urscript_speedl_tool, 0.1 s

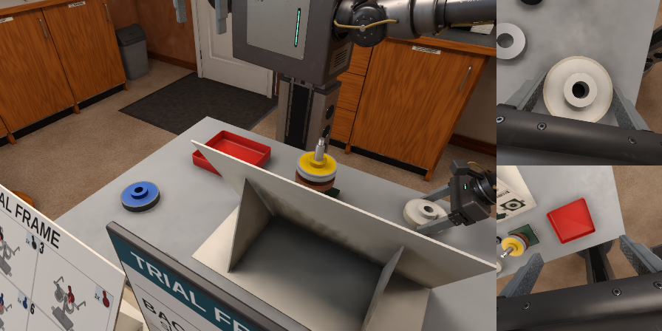R -97 183 698, 0 100 0, -76 0 65, 110. L 409 537 491, -52 82 25, 43 0 90, 89. Camera 553, 1 63 78, 100 -1 0

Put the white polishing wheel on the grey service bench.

speedl(in_tool([0.000, 0.000, 0.000, 0.00, 0.00, 0.00]), a=5) # right
rq_move(0) # right
speedl(in_tool([0.000, 0.000, 0.000, 0.00, 0.00, 0.00]), a=5) # left
rq_move(0) # left
